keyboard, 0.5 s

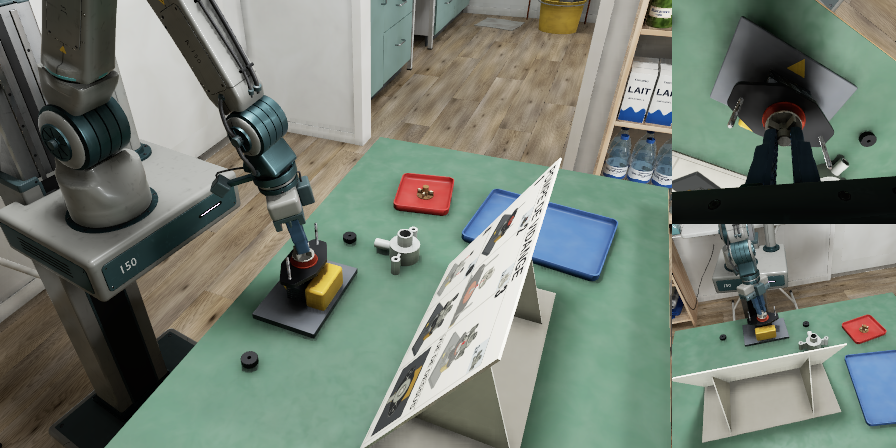R -82 551 713, 20 98 3, -17 0 99, 12. Camera 674, -3 59 81, 100 4 0

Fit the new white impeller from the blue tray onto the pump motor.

> d1 f4 s1 x12
